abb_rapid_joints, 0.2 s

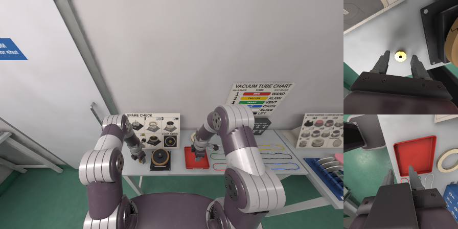R joints -6 17 36 107 0 20 -85, 380 -157 1009, 0 0 -100, 100 1 0, 42. L joints 8 42 40 87 0 12 139, 415 238 880, 0 0 -100, -54 -84 0, 58. Torso joints 832. Base. Camera 26 1 1713, 73 1 -69, 1 -100 0
T_ROB_R: MoveAbsJ [-5.7,17.1,35.6,107.2,-0.3,20.0,-84.9], vmax, fine, tool0;
T_ROB_R: g_MoveTo 42.1;
T_ROB_L: MoveAbsJ [7.8,41.7,39.9,86.7,0.2,11.6,139.5], vmax, fine, tool0;
T_ROB_L: g_MoveTo 57.8;
Set_torso [832.0];
Set_base [0.0,0.0,0.0];

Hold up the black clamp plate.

T_ROB_R: MoveAbsJ [-5.7,17.1,35.6,107.3,-0.3,19.9,-84.9], vmax, fine, tool0;
T_ROB_L: MoveAbsJ [7.8,34.6,38.8,91.4,0.1,15.2,134.8], vmax, fine, tool0;
